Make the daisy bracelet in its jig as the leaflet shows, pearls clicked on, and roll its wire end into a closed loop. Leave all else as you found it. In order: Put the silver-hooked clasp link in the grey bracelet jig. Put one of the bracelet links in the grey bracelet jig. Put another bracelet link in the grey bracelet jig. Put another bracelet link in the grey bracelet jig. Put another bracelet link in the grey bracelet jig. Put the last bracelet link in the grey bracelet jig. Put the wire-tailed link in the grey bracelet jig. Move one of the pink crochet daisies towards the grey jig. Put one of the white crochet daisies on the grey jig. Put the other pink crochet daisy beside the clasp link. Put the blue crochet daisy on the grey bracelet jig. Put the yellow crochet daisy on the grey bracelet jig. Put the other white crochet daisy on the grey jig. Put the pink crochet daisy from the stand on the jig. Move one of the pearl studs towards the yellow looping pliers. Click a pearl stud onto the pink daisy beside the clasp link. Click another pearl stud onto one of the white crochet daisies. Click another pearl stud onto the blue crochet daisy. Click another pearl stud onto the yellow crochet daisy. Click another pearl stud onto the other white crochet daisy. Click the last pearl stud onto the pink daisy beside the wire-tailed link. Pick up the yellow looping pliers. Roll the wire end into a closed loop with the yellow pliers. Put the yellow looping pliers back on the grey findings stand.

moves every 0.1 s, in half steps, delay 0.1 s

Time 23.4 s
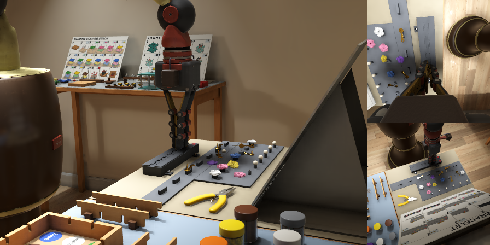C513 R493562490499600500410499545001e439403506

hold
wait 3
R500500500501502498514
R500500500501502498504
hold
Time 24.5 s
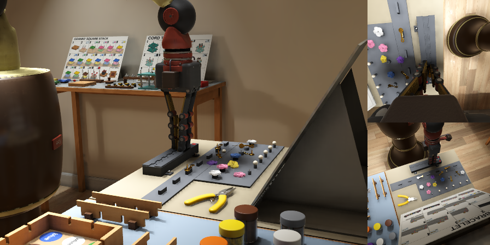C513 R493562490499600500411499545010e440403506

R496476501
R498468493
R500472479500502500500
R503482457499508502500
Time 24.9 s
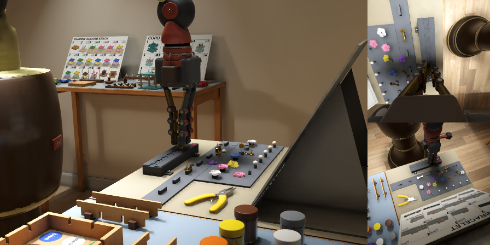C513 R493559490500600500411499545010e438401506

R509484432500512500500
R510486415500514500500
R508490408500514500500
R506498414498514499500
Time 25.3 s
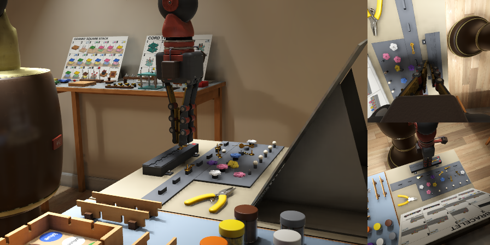C513 R494556477499600501414499552010e437401500

R508504421498514499500
R507504437498510499500
R505502458498506499500
R501500477498504499500
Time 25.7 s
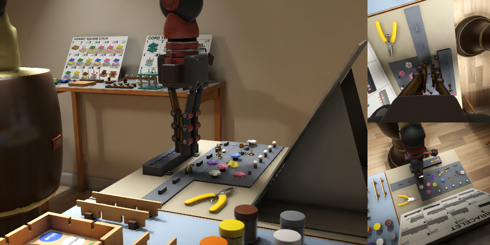C513 R496557461499600501419499559010e437405491

R500504494
R498506499
R497506501
R497502501
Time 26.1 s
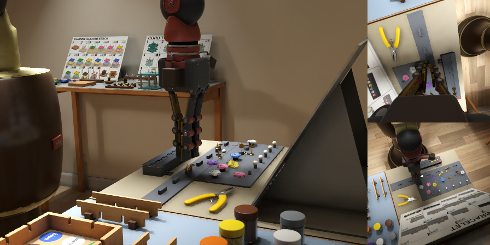C513 R496558458499600500421499561010e438407489

hold
hold
hold
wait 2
R499496504
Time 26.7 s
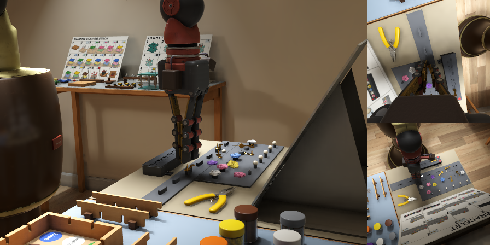C513 R496559457499600500421499561010e438407489

R498496506
hold
hold
hold
R499506502
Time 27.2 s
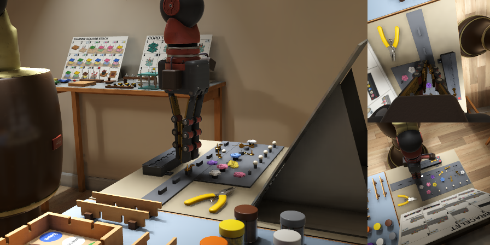C513 R496559458499600500421499561010e438407489

R499514504
R497520503
R497518503
R497512501
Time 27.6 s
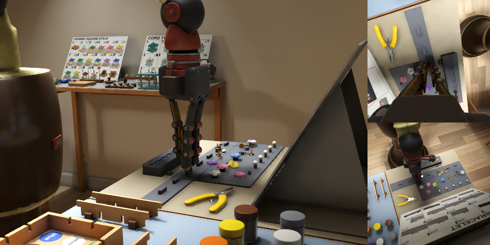C513 R496562458499600500421499561010e439409488

R500504500
hold
hold
R499496502500500500490
hold
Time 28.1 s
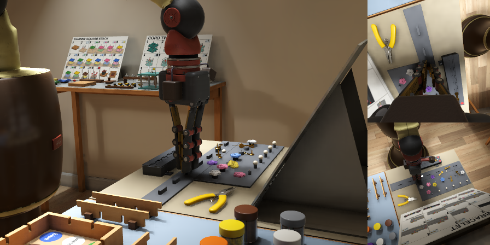C513 R496564458499600500421499561010e440410488

hold
hold
hold
hold
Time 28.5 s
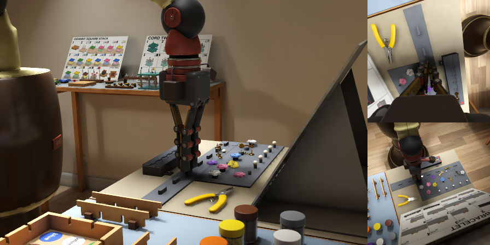C513 R497564458499600500421499561002e440410488

hold
hold
R497494501
R497482503
R496468505
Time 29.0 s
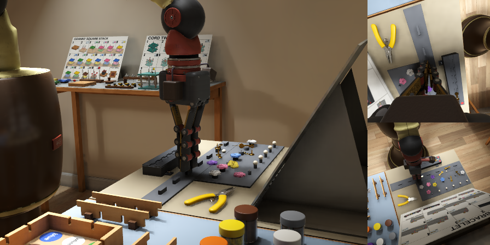C513 R496564458499600500421499561002e440410488

R495464517
R487468534
R479476560
R474480582
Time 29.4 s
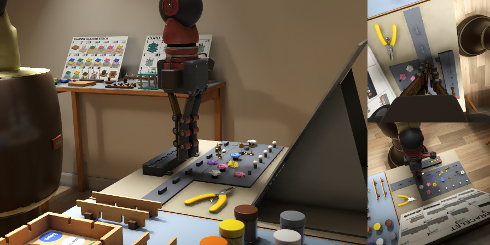C513 R496559460499600500421499561002e438406491

R470490589
R470496581
R477502560
R486500538
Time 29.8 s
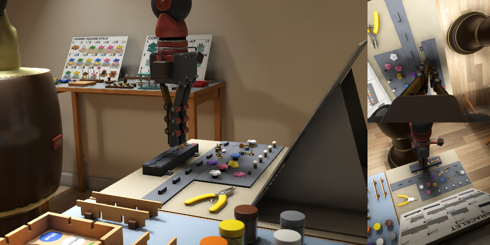C513 R490556478499600499421500561002e435400500

R493504517
R496506505
R497504501
R497500501500502500500
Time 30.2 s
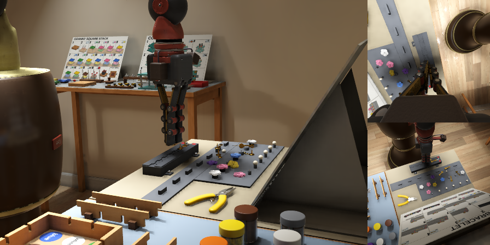C513 R489557483499600500420499561002e435400503

hold
hold
hold
hold
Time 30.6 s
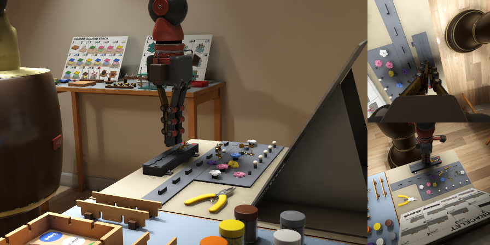C513 R489558483499600500421499561002e435400503

hold
R498498499
hold
hold
R498496499
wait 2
R501498504
R503498509
R505500510
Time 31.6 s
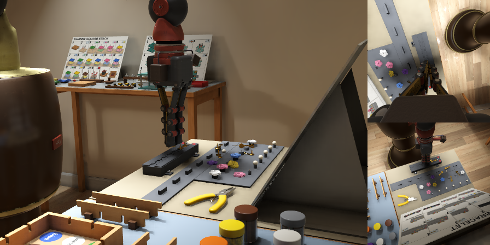C513 R489558483499600500421499561002e435400503

R504500508
hold
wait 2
R497498501
R499500502
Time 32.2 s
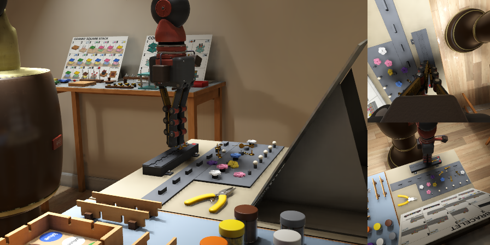C513 R490559485499600500421499561002e436401503

R501502503
R501504503
R499506502
R497506501
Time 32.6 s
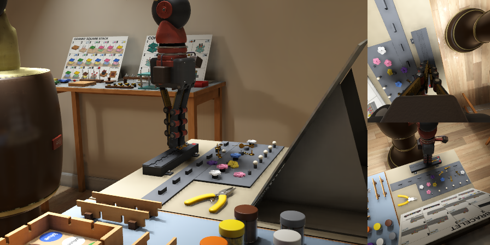C513 R490559485499600500421499561002e437401503

R496508501
R496506501
R496504501
R498502499
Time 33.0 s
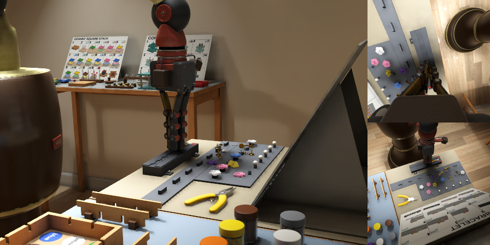C513 R490561485499600500421499561002e437402503

hold
R500500500
R500500500
hold
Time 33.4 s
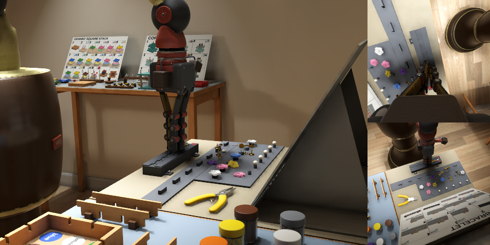C513 R490562485499600500421499561001e438403503

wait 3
R500498500
hold
hold
R500500500
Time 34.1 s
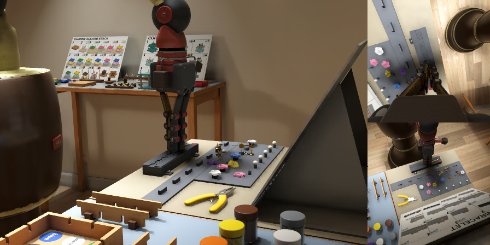C513 R490562485499600500421499561001e438403503

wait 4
R498498499
hold
hold
hold
R498496499
